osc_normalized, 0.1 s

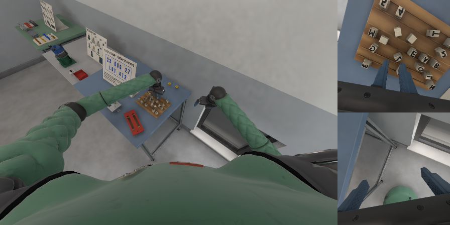R 584 -311 106, 28 8 -96, -18 -97 -14, 110. L 729 20 75, 0 1 -100, 52 85 0, 22. Base. Camera 131 -10 797, 52 -5 -85, -10 -99 0

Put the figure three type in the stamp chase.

[0.000, 0.000, 0.000, 0.000, 0.000, 0.000, -1.00, -0.007, -0.129, -0.021, 0.000, 0.004, -0.117, 0.60, 0.000, 0.000, 0.000]
